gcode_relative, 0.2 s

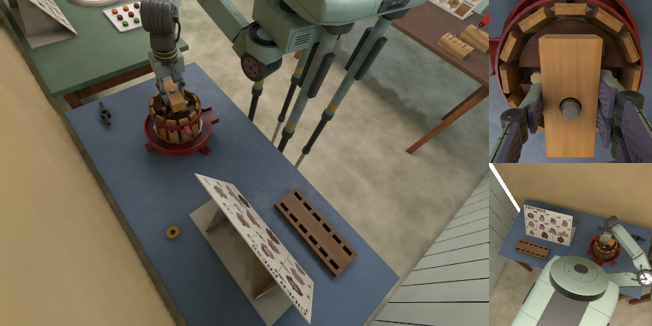R 552 -8 239, 0 0 -100, 100 1 0, 43. Base. Camera 695 585 840, -33 -39 -86, -87 48 12

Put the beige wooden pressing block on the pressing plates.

G91 G1 X0.1 Y0.1 Z-4.1 A0.0 B0.0 C0.0 S33.8
